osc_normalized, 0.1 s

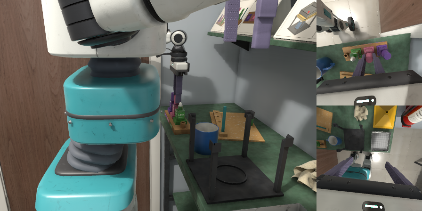R 277 -126 400, 0 0 -100, 0 -100 0, 128. L 248 470 106, 0 0 -100, -9 100 0, 26. Base. Camera 101 -575 427, 6 95 -32, 100 -6 1

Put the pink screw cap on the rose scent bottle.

[0.000, 0.000, 0.000, 0.000, 0.000, 0.000, -1.00, 0.000, 0.000, 0.006, 0.000, 0.000, 0.000, 0.42, 0.000, 0.000, 0.000]
